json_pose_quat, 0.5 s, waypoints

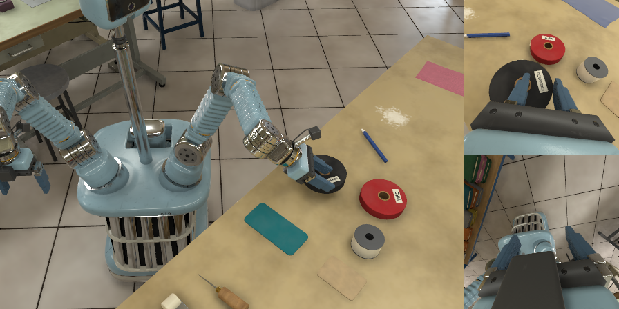R 424 -203 933, 0 0 -100, 0 -100 0, 94. L 422 578 936, 7 79 -61, 100 -9 -1, 48. Camera 1109 302 1782, -68 3 -74, 4 100 0
{"right": {"position": [0.424, -0.203, 0.933], "rotation": [0.000, 1.000, 0.000, -0.001], "gripper": 0.094}, "left": {"position": [0.422, 0.578, 0.936], "rotation": [0.299, -0.663, -0.606, -0.323], "gripper": 0.048}}

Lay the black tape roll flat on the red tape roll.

{"left": {"position": [0.465, 0.687, 0.939], "rotation": [0.243, -0.754, -0.490, -0.365], "gripper": 0.038}}
